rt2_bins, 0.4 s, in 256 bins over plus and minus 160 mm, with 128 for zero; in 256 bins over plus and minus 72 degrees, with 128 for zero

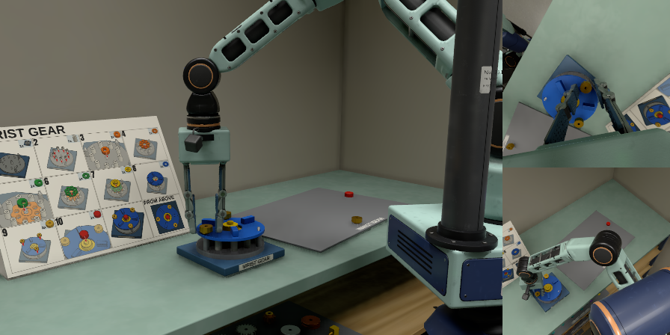R 275 462 89, 0 0 -100, -1 100 0, 37. Base. Camera -691 492 386, 97 -12 -19, -12 -99 0

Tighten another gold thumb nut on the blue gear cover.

0 127 129 128 128 128 209 186 128 128 128
